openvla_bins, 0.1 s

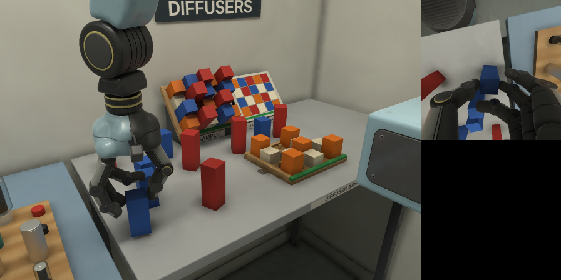R -148 103 599, -2 89 46, -94 14 -31, 35, tips 0 -33 177, 30 37 178, 0 25 179, -30 -17 149. Base. Camera 1286, -2 -92 -40

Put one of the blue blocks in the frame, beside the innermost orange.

128 119 124 128 128 128 34 128 128 128 128 128 128 128 128 128 128 128 128 128 128 128
